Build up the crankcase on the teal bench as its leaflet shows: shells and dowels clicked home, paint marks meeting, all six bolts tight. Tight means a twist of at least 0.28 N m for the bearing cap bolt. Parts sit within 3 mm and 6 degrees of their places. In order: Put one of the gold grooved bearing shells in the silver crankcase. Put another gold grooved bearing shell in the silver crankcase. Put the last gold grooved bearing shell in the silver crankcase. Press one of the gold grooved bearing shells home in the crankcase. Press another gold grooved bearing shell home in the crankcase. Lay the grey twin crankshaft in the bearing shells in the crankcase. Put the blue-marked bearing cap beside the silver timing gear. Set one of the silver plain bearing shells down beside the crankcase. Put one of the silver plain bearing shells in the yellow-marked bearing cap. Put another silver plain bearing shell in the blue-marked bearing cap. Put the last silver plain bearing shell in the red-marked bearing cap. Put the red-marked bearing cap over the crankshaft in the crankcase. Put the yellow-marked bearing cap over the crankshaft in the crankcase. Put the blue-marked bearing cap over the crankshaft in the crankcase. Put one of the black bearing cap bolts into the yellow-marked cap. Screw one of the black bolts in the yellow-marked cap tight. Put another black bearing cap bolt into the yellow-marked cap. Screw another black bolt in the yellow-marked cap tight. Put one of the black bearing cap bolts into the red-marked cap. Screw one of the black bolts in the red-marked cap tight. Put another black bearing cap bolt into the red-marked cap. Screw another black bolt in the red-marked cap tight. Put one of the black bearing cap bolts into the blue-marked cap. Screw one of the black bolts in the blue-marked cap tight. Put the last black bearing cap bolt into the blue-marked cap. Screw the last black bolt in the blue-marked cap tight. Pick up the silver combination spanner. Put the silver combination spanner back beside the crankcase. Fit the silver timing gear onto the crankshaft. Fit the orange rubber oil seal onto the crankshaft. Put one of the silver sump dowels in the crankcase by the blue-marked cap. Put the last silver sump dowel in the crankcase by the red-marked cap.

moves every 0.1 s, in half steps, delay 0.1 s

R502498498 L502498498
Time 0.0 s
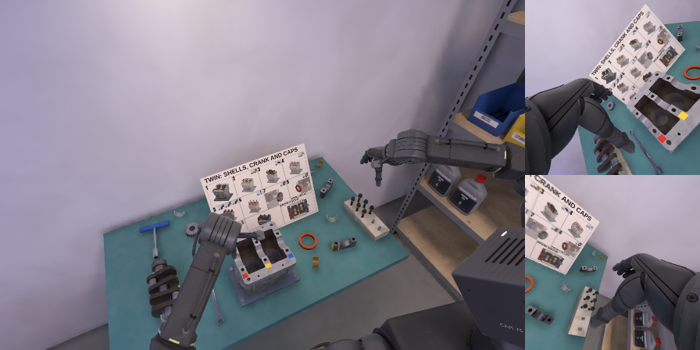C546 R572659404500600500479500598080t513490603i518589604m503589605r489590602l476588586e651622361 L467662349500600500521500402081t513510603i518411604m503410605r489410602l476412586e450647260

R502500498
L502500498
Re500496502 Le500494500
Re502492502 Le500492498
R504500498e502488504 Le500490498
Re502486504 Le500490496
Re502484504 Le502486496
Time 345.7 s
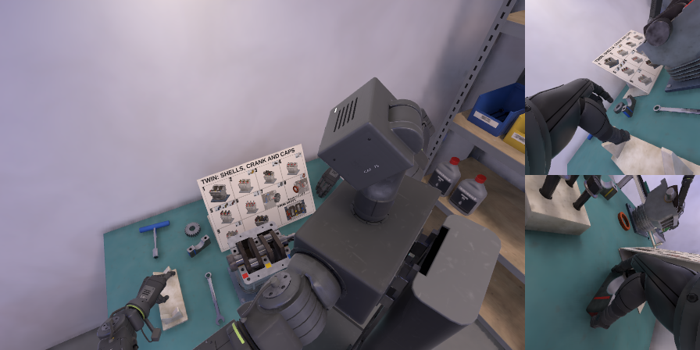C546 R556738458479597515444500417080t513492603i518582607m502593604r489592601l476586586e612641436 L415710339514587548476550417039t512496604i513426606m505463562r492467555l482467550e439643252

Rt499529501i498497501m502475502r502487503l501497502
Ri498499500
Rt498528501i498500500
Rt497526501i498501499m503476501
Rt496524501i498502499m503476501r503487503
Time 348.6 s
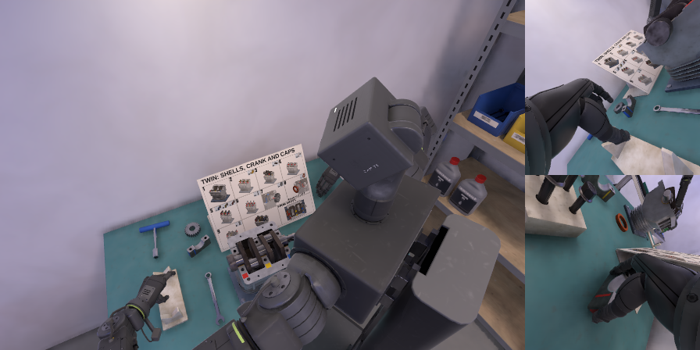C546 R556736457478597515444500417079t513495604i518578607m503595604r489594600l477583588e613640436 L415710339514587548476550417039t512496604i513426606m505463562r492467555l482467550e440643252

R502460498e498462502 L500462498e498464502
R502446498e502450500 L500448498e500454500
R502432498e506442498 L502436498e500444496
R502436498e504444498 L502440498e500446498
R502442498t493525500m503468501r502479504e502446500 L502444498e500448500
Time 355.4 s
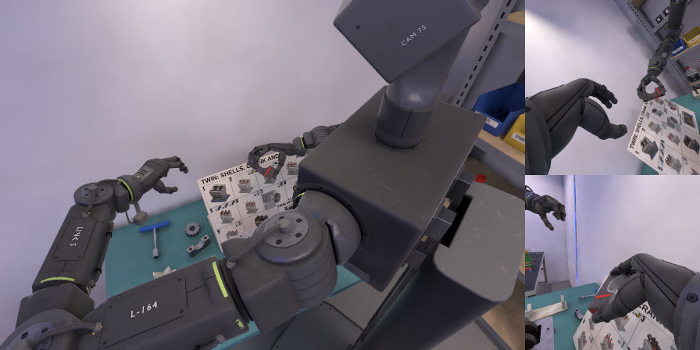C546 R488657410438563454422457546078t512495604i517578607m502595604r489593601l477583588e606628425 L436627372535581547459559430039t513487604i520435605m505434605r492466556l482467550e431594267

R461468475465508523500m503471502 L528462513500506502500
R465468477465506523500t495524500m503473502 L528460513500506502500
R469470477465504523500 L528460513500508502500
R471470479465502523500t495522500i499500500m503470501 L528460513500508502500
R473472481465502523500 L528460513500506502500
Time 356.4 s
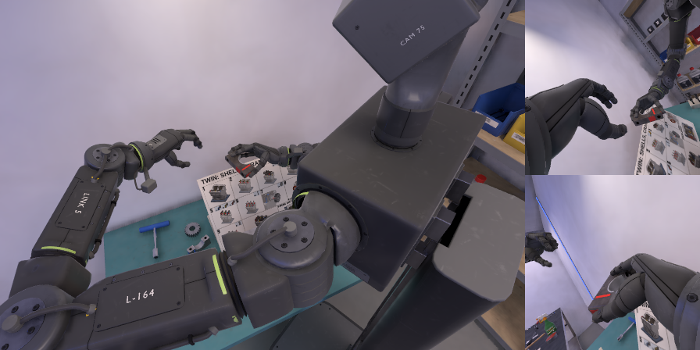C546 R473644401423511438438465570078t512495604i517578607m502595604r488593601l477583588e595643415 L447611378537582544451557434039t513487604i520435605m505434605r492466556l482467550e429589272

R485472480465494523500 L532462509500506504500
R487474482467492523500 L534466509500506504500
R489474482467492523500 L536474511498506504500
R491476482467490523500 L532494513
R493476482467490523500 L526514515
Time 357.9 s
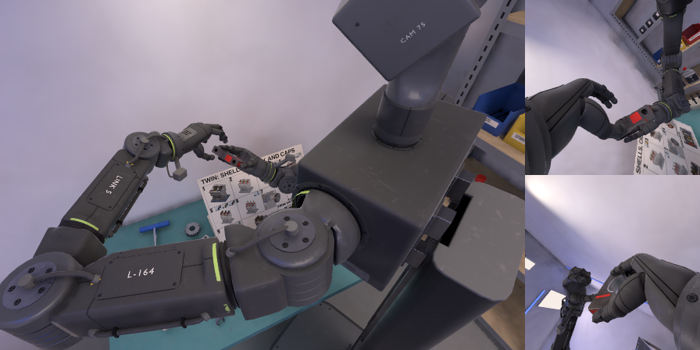C546 R469629393447439441433487573078t512495604i517578607m502595604r489593601l477583588e577648413 L461616387536584541445554436039t513487604i520435605m505434605r492466556l482467550e426588282

hold
hold
R502498498500500502500
hold
hold
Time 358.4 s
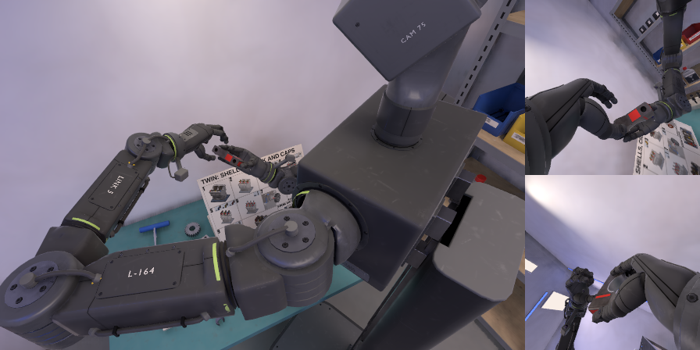C546 R469628392449437442432488573078t512495604i517578607m502595604r489593601l477583588e577648413 L461616387536584541445554436039t513487604i520435605m505434605r492466556l482467550e426589282

hold
hold
R504496500
hold
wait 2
L506504498504500500500
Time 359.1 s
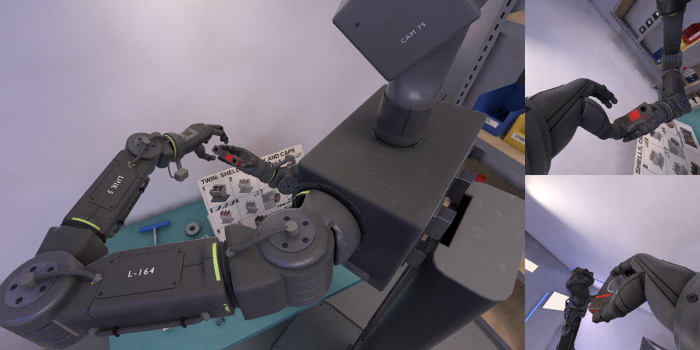C546 R469628392449437441432487573078t512495604i517578607m502595604r489593601l477583588e577648413 L461616387536584541445554436039t513487604i520435605m505434605r492466556l482467550e426589282

L508512498508500500500
L510520498514500498500
L512526500518500497500
L514528504518498497500
L514530506514498498500
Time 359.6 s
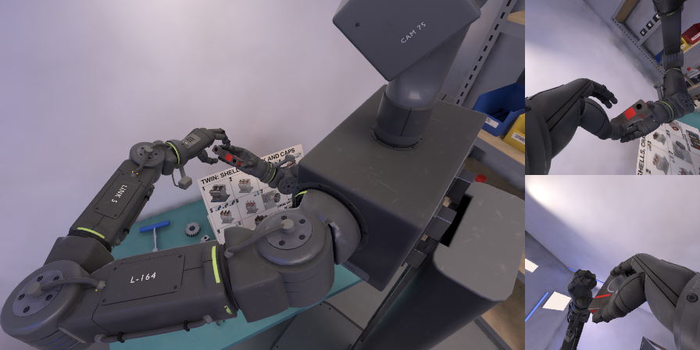C546 R469628392449437441432487573078t512495604i517578607m502595604r489593601l477583588e577648413 L462620387537580547446560441039t513487604i520435605m505434605r492466556l482467550e427593281

L514526508
L512522510
L510516510
L508510508
hold
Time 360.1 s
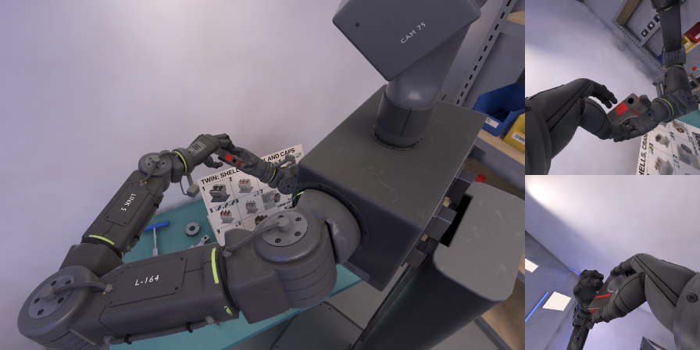C546 R469628392449437442432487573078t512495604i517578607m502595604r489593601l477583588e577648413 L464625390537577551447563443039t513487604i520435605m505434605r492466556l482467550e428598282

hold
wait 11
Lt500495500i500505500m500505500
hold
Li500505500m500505500
Lt500496500i500505500m500505500
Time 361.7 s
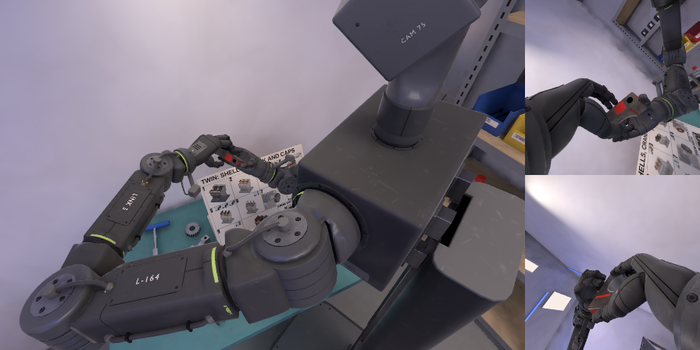C546 R469628392449437441432487573078t512495604i517578607m502595604r489593601l477583588e577648413 L464625390537577551447563443032t513483604i520438605m505438605r492466556l482467550e428599283

Lt500496500i500505500m500505500
Lt500496500i500505500m500505500
Lt500496500i500505500m500505500
Lt500496500i500505500m500505500
Lt500496500i500499500m500501500
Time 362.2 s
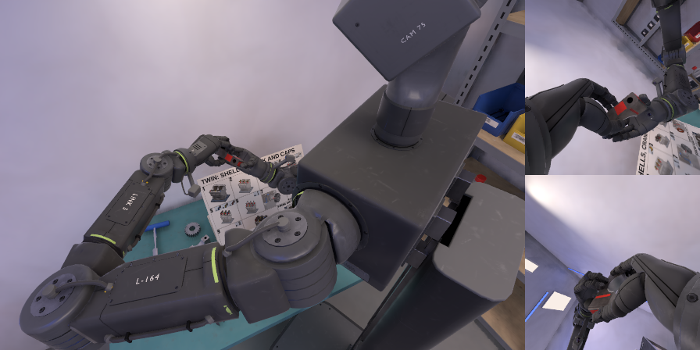C546 R469628392449437441432487573078t512495604i517578607m502595604r489593601l477583588e577648413 L464625390537577551447563443020t513478604i520445605m505445605r492466556l482467550e428599283

Lt500496499i500503499m500503499
Lt501482494i499510497m500509496r500500498l500500498
Lt503471487i498517494m499516492l501500498
Lt504467484i497519493m499518491r500500497l501500498
Lt504467484i496519492m499518491l501500498
Lr500500498
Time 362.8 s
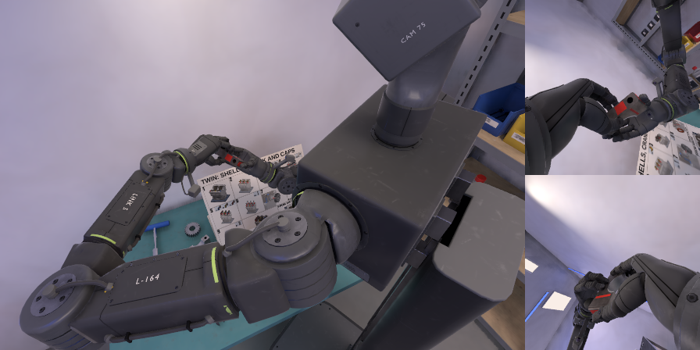C546 R469628392449437441432487573078t512495604i517578607m502595604r489593601l477583588e577648413 L464625390537577551447563443015t513475604i521447605m505447605r492466554l482467549e428599283

Lt504467483r500500498l500500498
Lr500500498l500500498
hold
Lr500500498l500500498
hold
Lt505467483r500500498l500499498
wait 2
Rt497512501i500499500m502484502r502491503 Lm496518491r499499499l500499499
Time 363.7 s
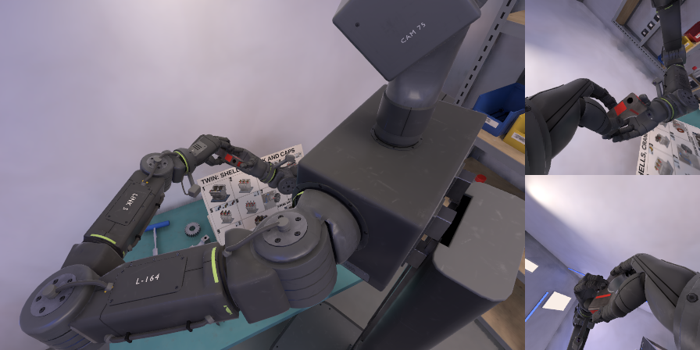C546 R469628392449437441432487573078t512495604i517578607m502595604r488593601l477583588e577648413 L465625390537577551447563443014t513475604i518447605m508448605r492467549l482467544e428599283

Rt500501500i500499500m500498500r500499501
R502498498t500499500i500501500m500501500r500501500l500501500
Rt500498500i500502500m501501500r501500499l500502499
Rt499498500i500503499m501501499r501501499l500502499 Lm499517492r500499499l500499500
Rt499498500i500503499m501501499r501502498l500503498
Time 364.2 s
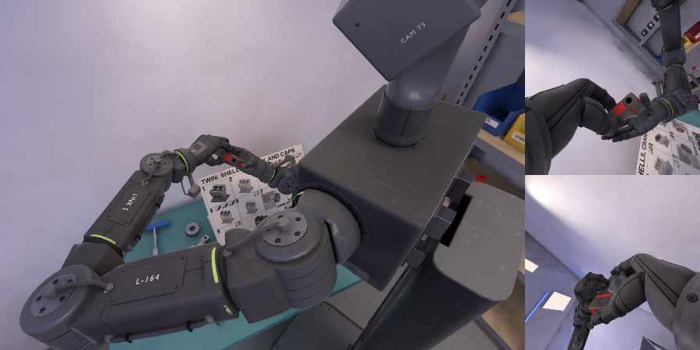C546 R469628392449437442432487573080t513492604i517579607m501598604r488596599l477584588e577648413 L464625390537577551447563443014t513475604i517448605m505448605r491466548l482466543e428599283

Rt499492497i500511495m501504495r501504497l500507496 Lt504466483m501515493r500499499
Rt500485492i500519492m502505493r501512490l500512491
Rt504482489i501520490m502509490r501510492l499518485
Rt499487490m501505495l499511491 Lt501466482r500499500
Rt500496497m500501500r500501500l499505496
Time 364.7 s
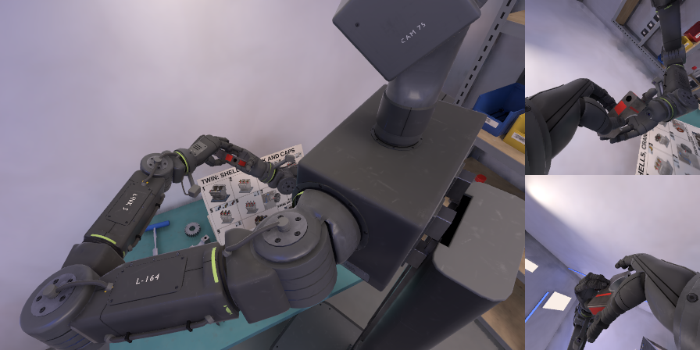C546 R469628392449437442432487573080t514474595i517598599m503606594r489607590l476598577e577648413 L464625390537577551447563443014t515475604i517448605m506449605r491465547l482465543e428599283

Rt501502501m500497503r500498502
Rt500504503i500501499m500497503r500496503 Lt501466483m498516492
Rt499503502r500496503
Rm500499501
hold
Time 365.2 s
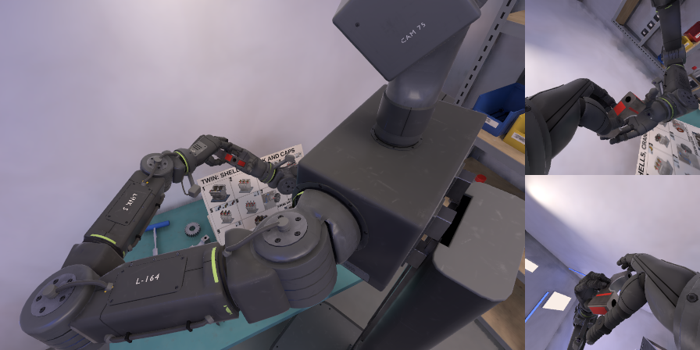C546 R469628392449437442432487573080t513475595i518602596m503604597r489604593l476599577e577648413 L464625390537577551447563443014t513475604i517447605m503449605r492464547l482465543e428599283

Lt501466483m502514492
hold
hold
Lt502467483m499517491
hold
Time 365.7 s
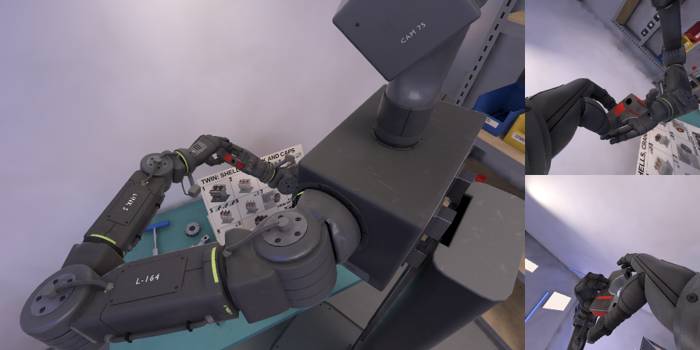C546 R469628392449437442432487573080t512476596i518602596m503603597r489604594l476599577e577648413 L464625390537577551447563443014t509475604i517448605m506447605r492464547l482465543e428599283

R506498500 Lt506467484i500517493m497519490
hold
Lt513467484i500512495m495520489
Lt516467484i499509496m494521488
hold
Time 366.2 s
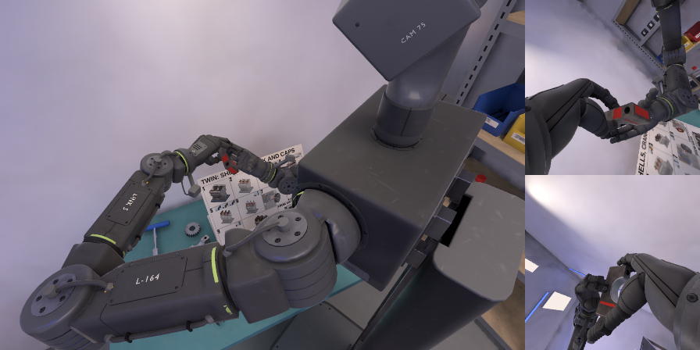C546 R469628392449437442432487573080t512476596i518602596m503603597r489604594l476599577e577648413 L465625390537577551447563443012t503474603i520452604m508447606r492464547l482465543e428599283

Lt515466483i498510496m497521488
hold
Li497513495m498518490
Li497514494m499515492
Lt502465482i497515494m500513493
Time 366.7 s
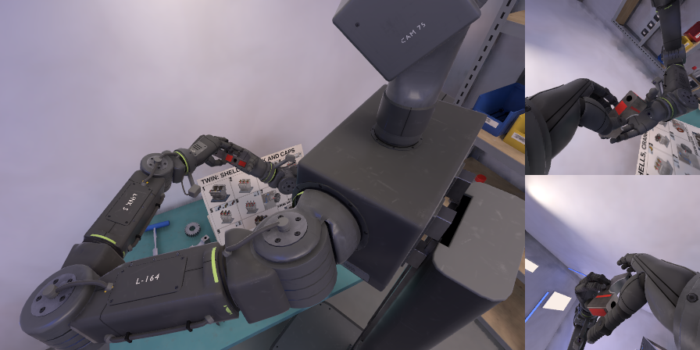C546 R469628392449437442432487573080t512476596i518602596m503603597r489604594l476599577e577648413 L464625390537577551447563443014t517476604i521448605m503451604r492464547l482465543e428599283

Li497516494m502511495
hold
Lt499466483m501512494
Li497517493m499515491
hold
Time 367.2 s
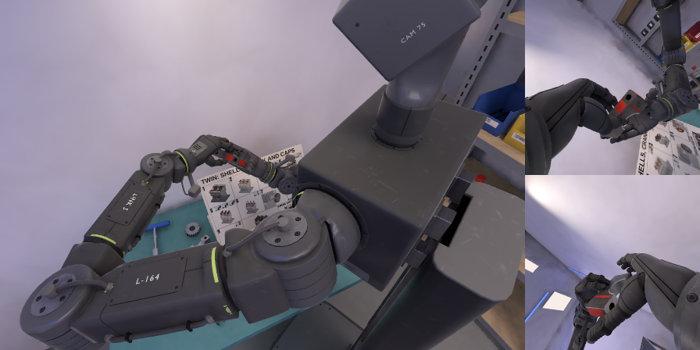C546 R469628392449437442432487573080t512476596i518602596m503603597r489604594l476599577e577648413 L464625390537577551447563443014t517475604i521447606m506449605r492464547l482465543e428599283

hold
hold
hold
hold
hold
Lt500467483
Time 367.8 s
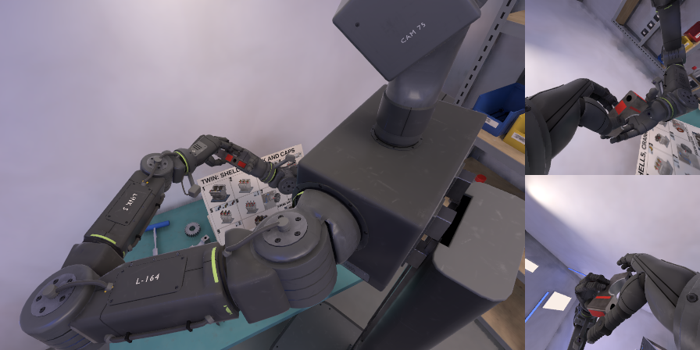C546 R469628392449437442432487573080t512476596i518602596m503603597r489604594l476599577e577648413 L464625390537577551447563443014t516475604i521447605m506449605r492464547l482465543e428599283

hold
hold
hold
hold
Lt504467484i497515494m498519490
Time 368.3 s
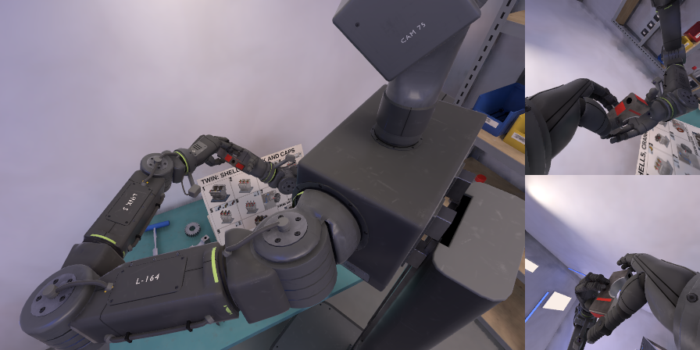C546 R469628392449437442432487573080t512476596i518602596m503603597r489604594l476599577e577648413 L464625390537577551447563443014t511475604i521448605m506447605r492464547l482465543e428599283

hold
hold
L504496500496500502500t507467484
L506494500490500506500
L506492502482500513500
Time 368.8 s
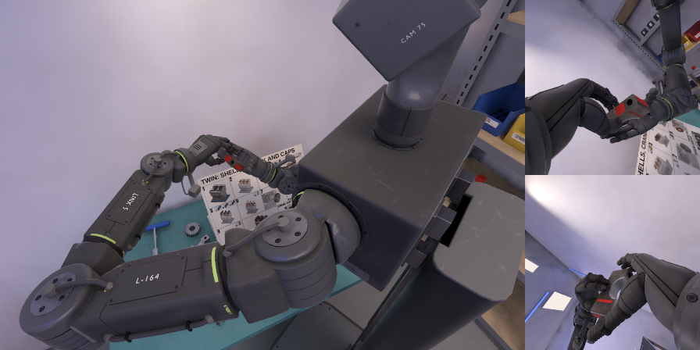C546 R469628392449437442432487573080t512476596i518602596m503603597r489604594l476599577e577648413 L465625390537578550447562443014t511475604i521449605m507447605r492464547l482465543e428598283

L508490504477500519500
L508490504473500521500
L506490506471500523500
L506490506471500523500t506466483
L506490506471500523500
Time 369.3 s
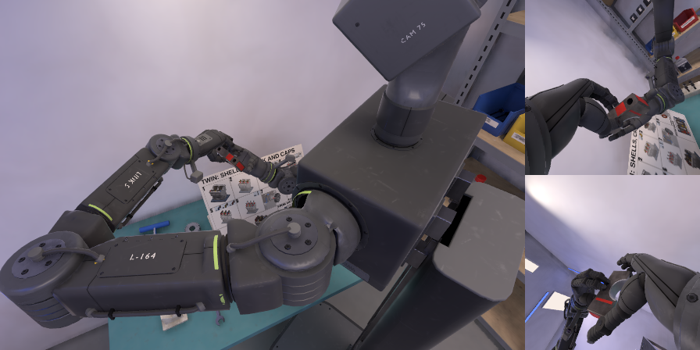C546 R469628392449437442432487573080t512476596i518602596m503603597r489604594l476599577e577648413 L465625391526590535440544434014t512475604i521449605m507448605r492464547l482465543e426586288

L508490506471500523500
L508490506471500523500
L508490506471500523500
L508492504471500523500
L506492504475500521500t507466483
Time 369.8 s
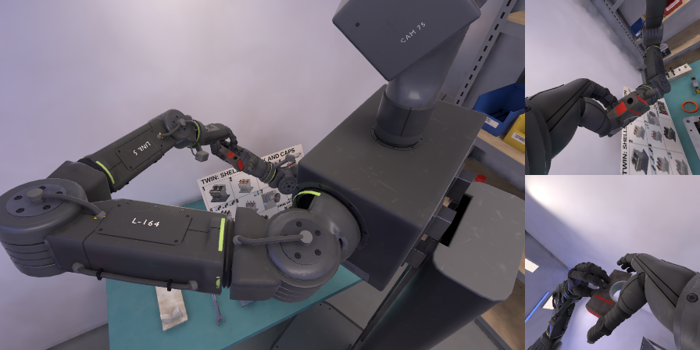C546 R469628392449437442432487573080t512476596i518602596m503603597r489604594l476599577e577648413 L466624392512598515434519427014t512475604i521449605m507448605r492464547l482465543e427571298

L504492504477500519500
L504492502482500515500
L504494500486500510500
L504494500
hold
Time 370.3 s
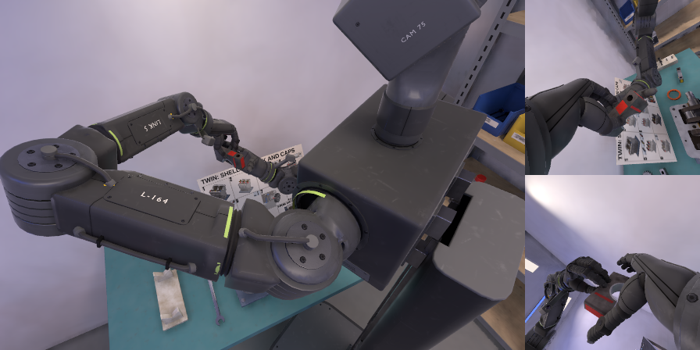C546 R469628392449437442432487573080t512476596i518602596m503603597r489604594l476599577e577648413 L466623392501600501433501426014t517476604i521448605m507450605r492464547l482465543e430561306

Lt501466483i497516494m498516491
hold
Lt500466483m500513493
Lm504508496
hold
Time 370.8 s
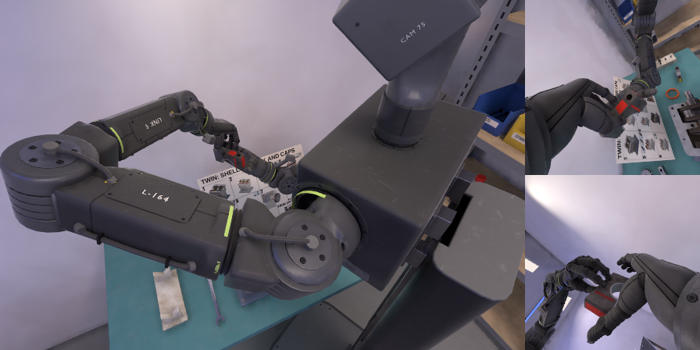C546 R469628392449437442432487573080t512476596i518602596m503603597r489604594l476599577e577648413 L466623392500600500433500426014t518476604i521447606m501451604r492464547l482465543e430561307

Lt498466483m501513493
Lt499467484m501516492
hold
hold
Lt504471486i496515494m498518491
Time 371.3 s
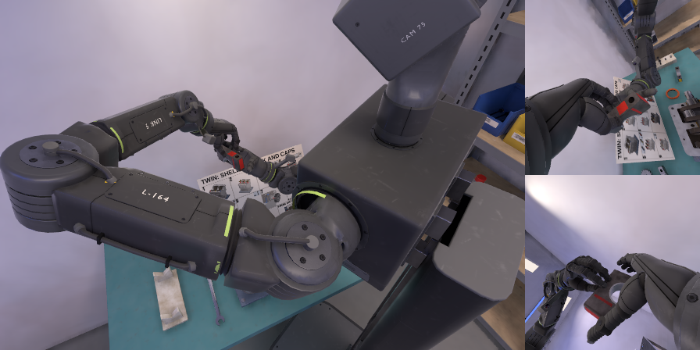C546 R469628392449437442432487573080t512476596i518602596m503603597r489604594l476599577e577648413 L466623392500600500433500426013t511474604i522448606m506447605r492464547l482465543e430561307

Lt505474488i496513495m498517491
Lt506476490i496511496m500515493
Lt505477491m501512495
Lt504479492m498513494
Lm498512495
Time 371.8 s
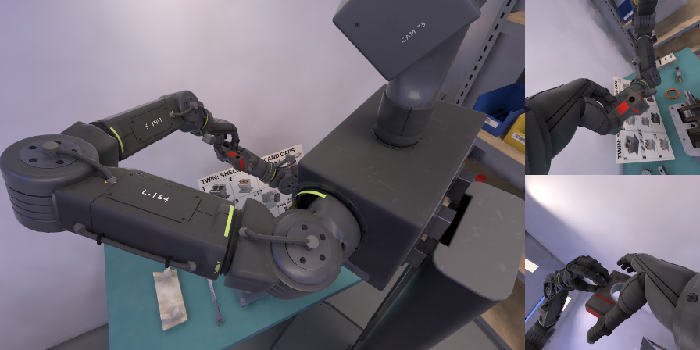C546 R469628392449437442432487573080t512476596i518602596m503603597r489604594l476599577e577648413 L466623392500600500433500426014t513474604i520447606m505448605r492464547l482465543e430561307

Lt502480492m499510495
Li499511496
Lt501480493m501508496
hold
hold
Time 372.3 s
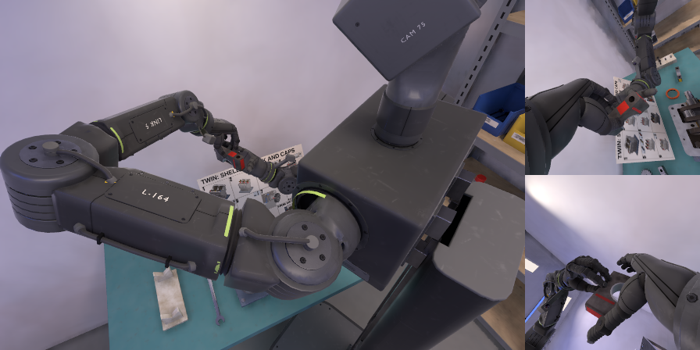C546 R469628392449437442432487573080t512476596i518602596m503603597r489604594l476599577e577648413 L466623392500600500433500426014t513475604i521448606m505448605r492464547l482465543e430561307

Lt502480493i498509497m499509496
hold
hold
hold
hold
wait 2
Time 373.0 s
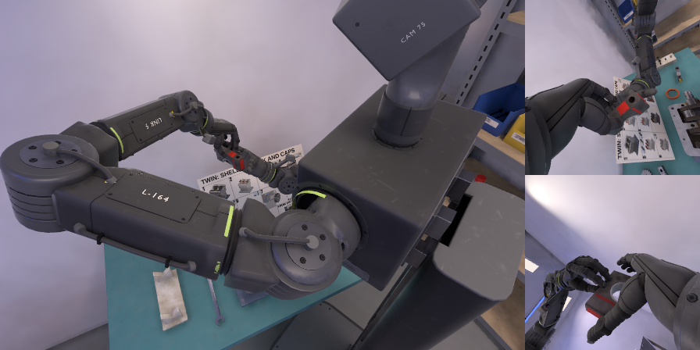C546 R469628392449437442432487573080t512476596i518602596m503603597r489604594l476599577e577648413 L466623392500600500433500426015t513475604i521448605m504448605r492464547l482465543e430561307

R498500496490494494500 Lt503477491i497512496m501510496
R496502494482486489500 Lt504468485i496517493m500515493
R494504494475480483500 Lt505467483m500516492
R494502494475480483500 Lt505466483i496520492m500517491
R496502496482486487500
hold
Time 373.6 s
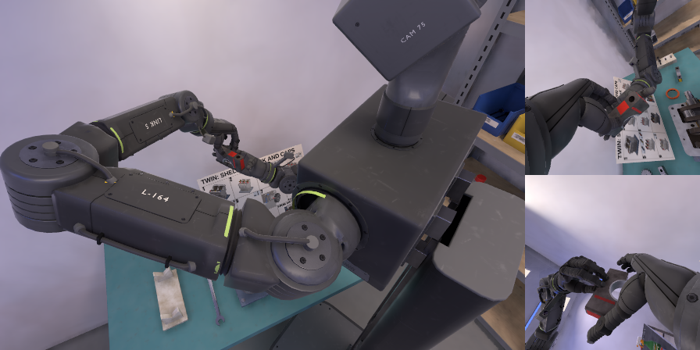C546 R468628392449434444426501567080t512476596i518602596m503603597r489604594l476599577e578647414 L466623392500600500433500426014t513474604i520448606m506448605r492464547l482465543e430561307

Lt504465482m495518491
hold
hold
Rt500504503i500495504m500494504r500494504l500495505
Rt500511506i500490507m500488507r500489507l500490508
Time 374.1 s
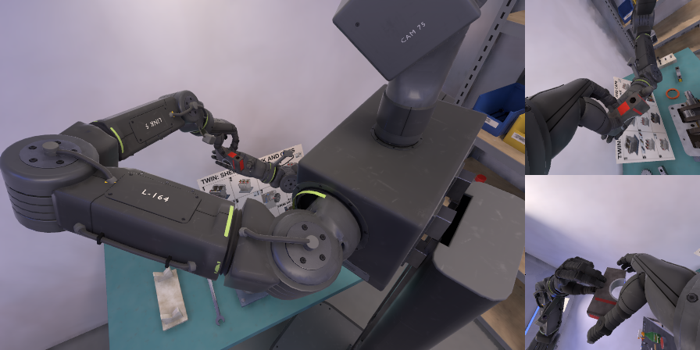C546 R468629392449433446424506564080t512476596i518602596m503603597r489604594l476599577e578647415 L466623392500600500433500426013t513475604i520449606m508449605r492464547l482465543e430561307

Rt500511506i500488507m500487507r500488507l500489508
Rt500508504i500486506m500487504r500488505l500492506
Rt500506503i500495503m500495502r500490502l500496503
Rt500511504m500500499r500501500l500499500 L502496498
Rt500527505i500491502m500497500r501497501 Lt506465482i497518492m496518490
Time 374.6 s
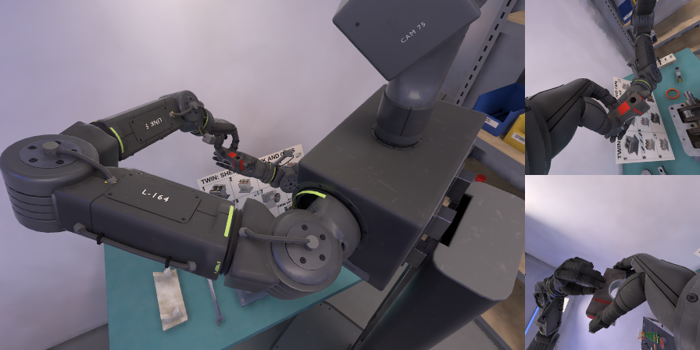C546 R468629392449433446424506564080t513484601i518591603m503590605r489589602l476585587e578647415 L466623392500600500433500426013t513475604i520449606m508449605r492464547l482465543e430561307

Rt500541504i499482504m500492501r501494502l500502499
Rt500542502i499478504m500488501r501495501
Rt499539501r501494502 Lm500515492
Rm501487501
Rt498538501i499478504 Lm502514493
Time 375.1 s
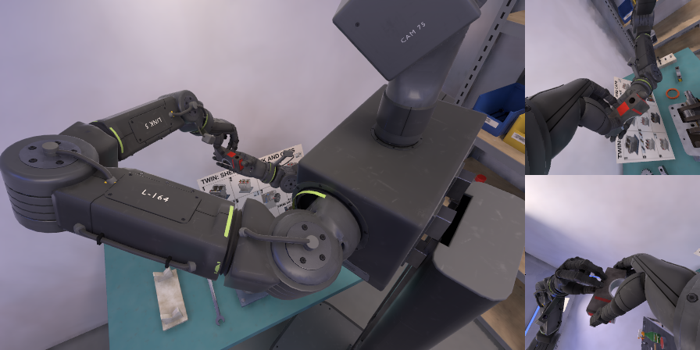C546 R468629392449433446424506564080t514491603i518592603m503591604r489592601l476585587e578647415 L466623392500600500433500426013t512475604i520449605m502450605r492464547l482465543e430561307

Rr501493502
hold
hold
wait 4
Rt498538502m501487502 L504498498t505465482m501514494
Lt504471487i498511496m501508496
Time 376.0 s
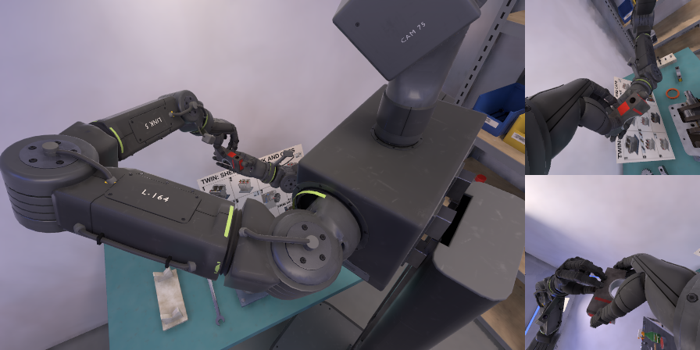C546 R468629392449433446424506564080t513490603i518591603m503591604r489592601l476586587e578647415 L466623392500600500433500426013t513475604i520449605m503449605r492464547l482465543e430561307

Lt502487498i499495502m501501499r500505507l501502502
Lt500510502i499477502m500482502r499501532l503506518
Lt499529501i500470500m499470501r497472553l501494539
Lt499534498i498475498m499467499r496442545l495463544
Lt500525497i498484497r499445521l493445525
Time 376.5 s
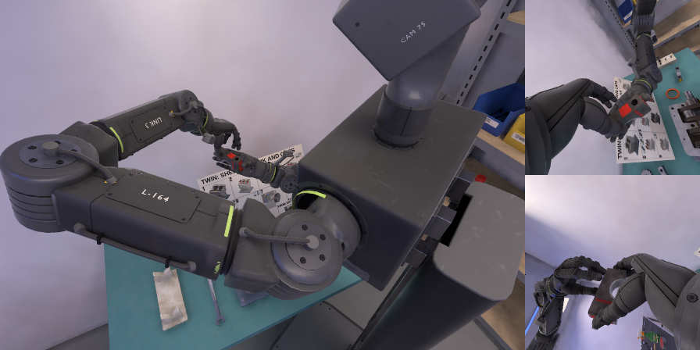C546 R468629392449433446424506564080t510489603i518590603m503591604r489592601l476586587e578647415 L466623392500600500433500426055t512492607i520424607m504426607r491455593l483468573e430561307

Rt503538502 Lt500512497i498490497m499490498l495454503
Lr501490498l498481496
Ll500494498
Lm500499500
Rt503537502r500492502 Li500498499l500498499
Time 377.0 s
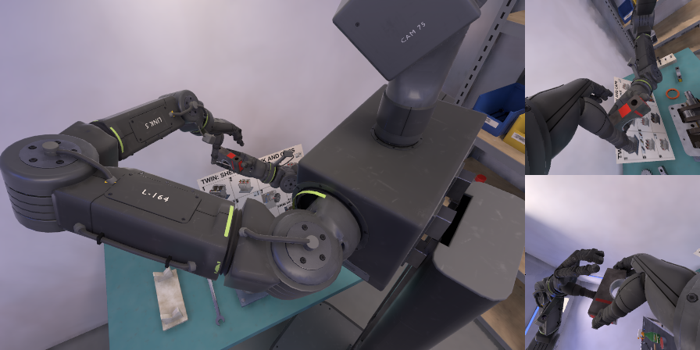C546 R468629392449433446424506564080t510490603i518591603m503591604r489592601l476586587e578647415 L466623392500600500433500426081t512510603i518413605m503411605r490410602l477415587e430561307

Ll499497499
hold
Lt501499500i500501500m500502500r500502500l499502501
L502500496t500493501i500505500m500508500r500508500l500508504
L502502496t500488501i500509500m500512500r500512500
Rt503537502 L502506494500498498500t500485501i500506499m500512500r500512500l501506503
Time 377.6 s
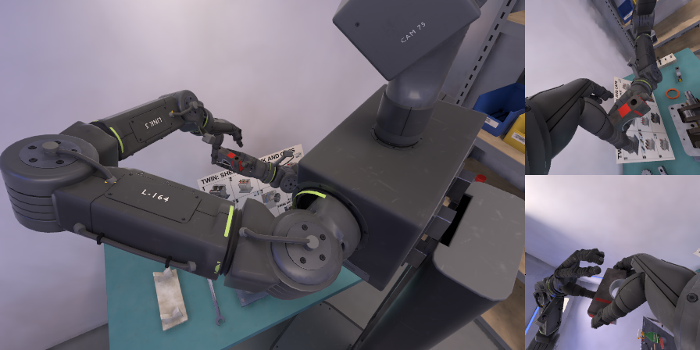C546 R468629392449433446424506564080t511490603i518591603m503591604r489592601l476586587e578647415 L466623392500600500433500426080t513508604i518418606m503413605r490413602l476416588e430561307

L502508494t500487500i500504498m500512500r500512500l501508502
L502510494500498498500t500488500i500506499m500512500r500512500l500510502
L502508494500498498500t500494500i500510500m500511500r500510500l500507501
L502506494t500495500i500506500m500505500r500505500l500505500
L500504496t500496500i500504500m500503500r500503500l500504500
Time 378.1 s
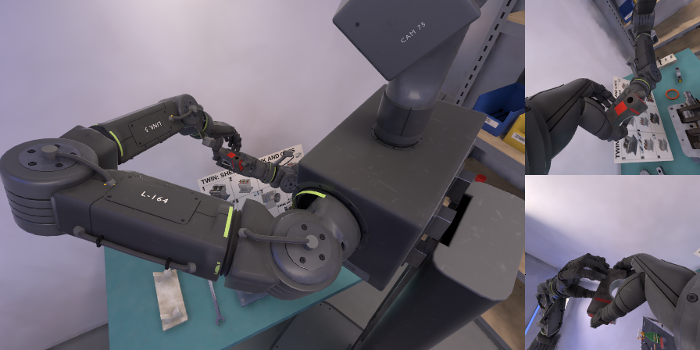C546 R468629392449433446424506564080t513490603i518591603m503591604r489591601l476586587e578647415 L466625391501600500434501425048t512490605i517428605m503431605r490431602l477429592e430562306

Lt500498500
L502502498t501490498i500506499m500504499
Lt500499500i500501500m500501500
Rt501536502i499478504r501493502 Li500501500m500499500
hold
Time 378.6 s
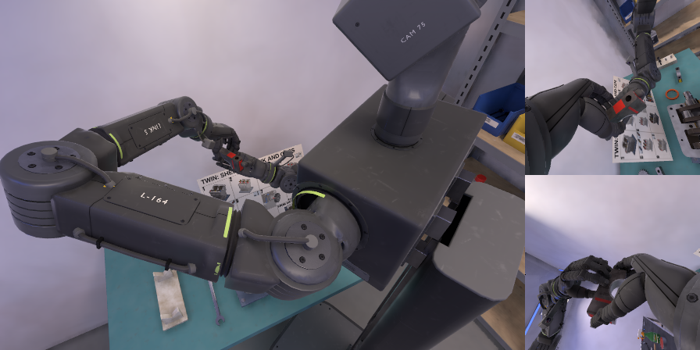C546 R468629392449433446424506564080t513490603i518591603m503591604r489591601l476586587e578647415 L466626391502600500434501424032t513482604i517437605m503437605r490435602l477434592e429562306

Lm500499500
Lt500496500i500504500m500505500r500504500l500503500
Lt500490500i500510500m500510500r500510500l500509500
L502498498t500493500i500507500m500506500r500506500l500506500
Lt501488497i500506498m500502499r500506500l500506500
Lt500498500i500503500m500503500l500502500
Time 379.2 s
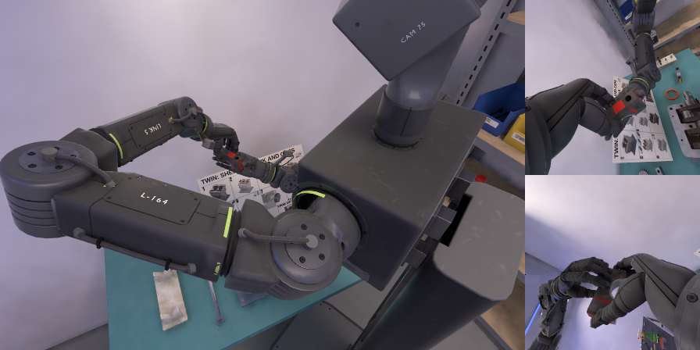C546 R468629392449433446424506564080t513490603i518591603m503591604r489591602l476586587e578647415 L466626391502600500434501424022t513478605i517443605m503443605r490443602l477441592e429562306

Lt500499500i500501500m500501500r500505500l500506500
Rt500536502 Lt501487496i500509498m500504499
Lt503473488i500515495m500507498r500504499
Lt504470486i499516494m500507497r500505498
Li499517494m501508498l501503499
